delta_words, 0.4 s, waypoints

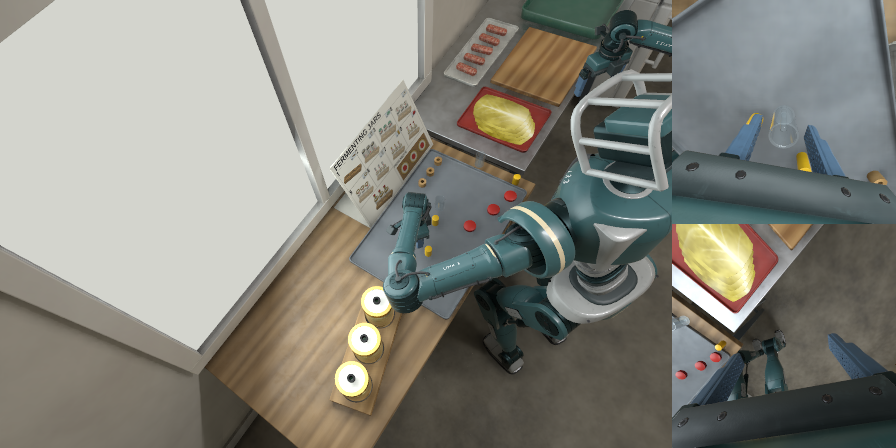R 617 1115 1030, 0 100 0, 94 0 34, 110. L 44 1329 668, 0 100 0, -26 0 97, 56. Base. Camera 1400, -14 87 48, 99 16 0

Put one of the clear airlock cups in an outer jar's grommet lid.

L down 8 tipaway 0 close 30
